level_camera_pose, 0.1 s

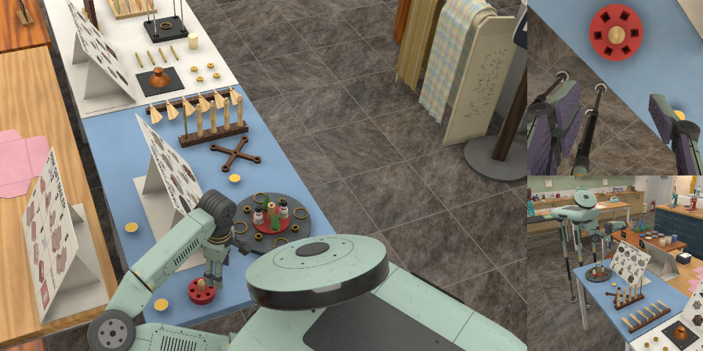R -83 1296 977, 0 100 1, 34 -1 94, 66. Base. Camera 1430, 2 70 72, 100 -2 0
R479824494500600501534499594066 B500500500

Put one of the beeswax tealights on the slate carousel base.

R470825490500600500541500591066
